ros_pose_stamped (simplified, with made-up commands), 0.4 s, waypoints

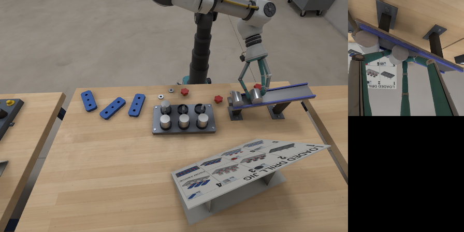R 667 1 150, 74 6 -67, 24 91 34, 28, tips 0 -54 199, 4 -1 198, -3 -2 198. Base. Camera 1007 -473 679, -53 12 -84, 26 96 -3
pose: {position: {x: 0.6672, y: 0.0008, z: 0.1495}, orientation: {x: 0.183, y: 0.894, z: 0.112, w: 0.394}}
gripper: {position: 0.0282}
thumb: {thumb_x: 0.0000, thumb_y: -0.0539, thumb_z: 0.1989}
index: {index_x: 0.0038, index_y: -0.0014, index_z: 0.1979}
middle: {middle_x: -0.0028, middle_y: -0.0022, middle_z: 0.1978}
base: {forward: 0.0000, left: 0.0000, turn_left: 0.000}

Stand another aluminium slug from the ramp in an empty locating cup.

pose: {position: {x: 0.6679, y: -0.0002, z: 0.1548}, orientation: {x: 0.180, y: 0.895, z: 0.111, w: 0.392}}
gripper: {position: 0.0588}
thumb: {thumb_x: 0.0000, thumb_y: -0.0265, thumb_z: 0.1951}
index: {index_x: -0.0351, index_y: -0.0200, index_z: 0.1769}
middle: {middle_x: 0.0351, middle_y: -0.0205, middle_z: 0.1767}
base: {forward: -0.0002, left: 0.0000, turn_left: -0.001}
